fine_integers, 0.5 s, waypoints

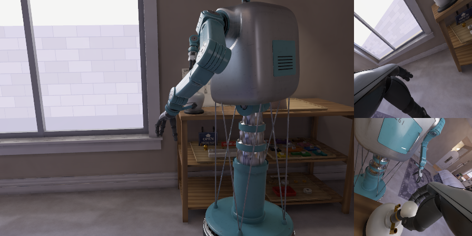R 495 -70 989, 0 0 -100, -58 82 0, 37, tips 15 19 124, 24 71 125, 6 72 125. L 191 375 739, 0 0 -100, -100 0 0, 96, tips 15 12 123, 21 -106 124, 4 -106 125. Base. Camera -783 1109 1097, 76 -62 -22, -63 -77 -2
49500,-6998,98932,-9531,29927,-67,3713,1513,1944,12418,2409,7146,12531,648,7169,12497,19094,37507,73924,22233,-22139,-31,9600,1515,1200,12309,2119,-10566,12424,411,-10620,12530,0,0,0

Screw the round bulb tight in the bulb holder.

49707,-7008,98955,3825,31138,-152,2146,1588,3217,12198,2321,6307,12344,641,6670,12387,19079,37484,73926,22234,-22140,-32,9600,1513,1197,12310,2122,-10566,12424,411,-10620,12530,13,11,2
